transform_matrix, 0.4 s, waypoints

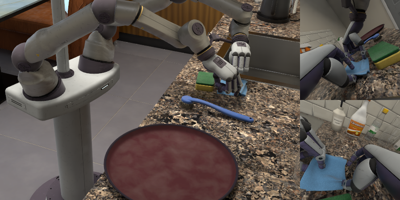R 681 122 19, 9 23 -97, 99 -13 6, 21, tips 16 21 137, 25 81 138, 5 36 98, -11 31 88. L 662 218 27, 24 -44 -86, -46 73 -50, 1, tips 17 -34 137, 24 -68 138, 5 -36 98, -11 -30 88. Camera 1149 -1034 694, -49 71 -51, 81 59 4
right matrix: 0.110 0.990 0.088 0.681 0.966 -0.128 0.225 0.122 0.234 0.061 -0.970 0.019; gripper: 0.021; thumb: 0.016 0.021 0.137; index: 0.025 0.081 0.138; middle: 0.005 0.036 0.098; ring: -0.011 0.031 0.088
left matrix: -0.857 -0.456 0.241 0.662 -0.515 0.734 -0.442 0.218 0.025 -0.503 -0.864 0.027; gripper: 0.001; thumb: 0.017 -0.034 0.137; index: 0.024 -0.068 0.138; middle: 0.005 -0.036 0.098; ring: -0.011 -0.030 0.088

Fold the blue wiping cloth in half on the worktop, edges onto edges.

right matrix: 0.055 0.996 0.075 0.688 0.971 -0.071 0.230 0.130 0.235 0.060 -0.970 0.019; index: 0.026 0.081 0.138
left matrix: -0.857 -0.456 0.241 0.663 -0.515 0.734 -0.442 0.218 0.025 -0.503 -0.864 0.027; index: 0.024 -0.068 0.139; middle: 0.005 -0.037 0.098; ring: -0.011 -0.031 0.089
